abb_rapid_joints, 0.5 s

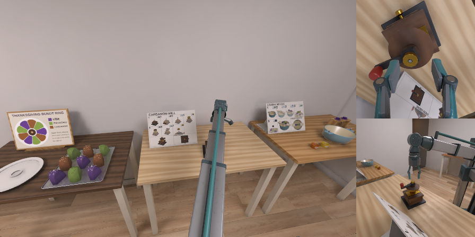R joints 62 101 162 164 0 -101 103, 416 -679 1054, 1 0 -100, -27 96 0, 50. Torso joints 636. Base. Camera 20 106 1651, 62 -61 -49, -70 -71 0
MoveAbsJ [61.8,101.4,161.9,164.4,0.3,-101.3,102.7], vmax, fine, tool0;
g_MoveTo 50.3;
Set_torso [635.8];
Set_base [0.0,0.0,0.0];

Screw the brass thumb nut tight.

MoveAbsJ [61.9,107.1,126.0,128.5,0.3,-107.1,102.6], vmax, fine, tool0;
Set_base [0.1,0.1,0.0];
